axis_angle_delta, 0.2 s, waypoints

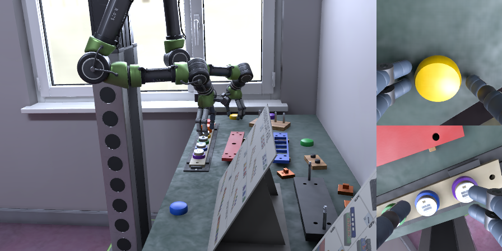R 251 -109 116, 0 0 -100, -29 -96 0, 64, tips 0 -41 146, 12 40 146, -12 40 147. L 331 426 18, 0 0 -100, -71 71 0, 60, tips 0 39 145, 12 -38 147, -12 -38 147. Base. Camera 402 -1485 557, -15 94 -29, 99 15 -5

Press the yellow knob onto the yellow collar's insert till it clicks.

right position: -0.1 -0.1 0.0; gripper: 6.4; thumb: 0.0 0.0 0.0; index: 0.0 0.1 0.0; middle: 0.0 0.0 0.0
left position: -0.1 0.1 0.1; rotation: -0.19 -0.24 -0.95 0.4; gripper: 5.2; thumb: 0.0 -0.5 0.0; index: 0.0 0.5 0.0; middle: 0.0 0.5 0.0
base: -0.1 -0.1 0.0
